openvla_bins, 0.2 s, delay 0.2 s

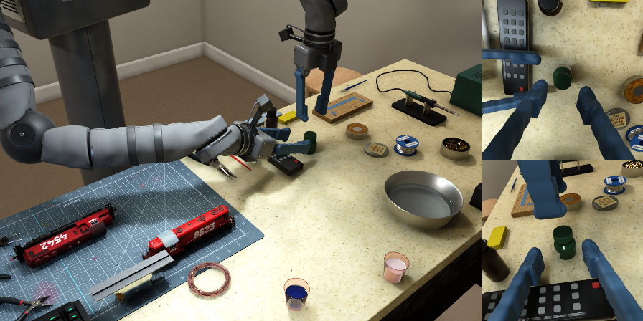R 122 -46 1087, 72 -2 69, 62 46 -63, 50. L 162 -115 1079, 0 81 59, 84 -32 45, 39. Camera 648, 0 -81 -58

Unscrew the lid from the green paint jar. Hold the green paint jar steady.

137 129 137 128 128 128 103 127 138 136 127 125 126 80
